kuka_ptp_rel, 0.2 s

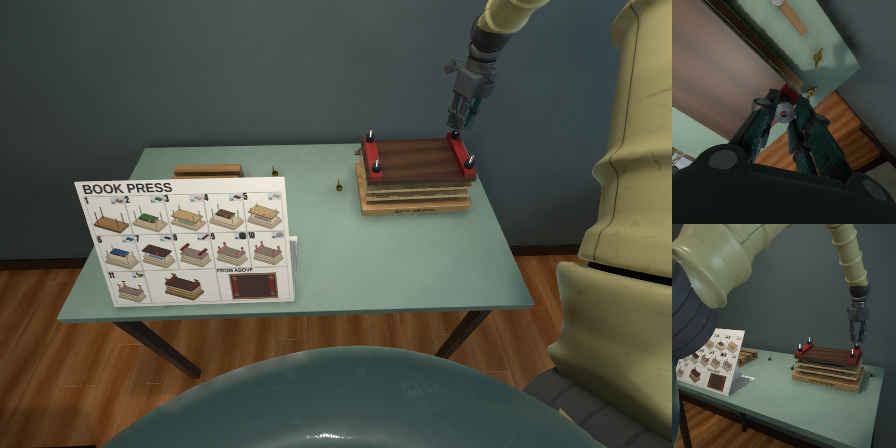R joints 134 20 -14 86 -4 -45 -36, 786 -542 199, 0 0 -100, 26 -97 0, 22. Torso joints 681. Head -14 52. Camera 123 -20 722, 60 -15 -78, -25 -97 0

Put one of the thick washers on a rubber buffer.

PTP_REL {A1 -0.12, A2 0.07, A3 0.01, A4 -0.12, A5 -0.01, A6 0.01, A7 -0.04}
GRIP(0.0)
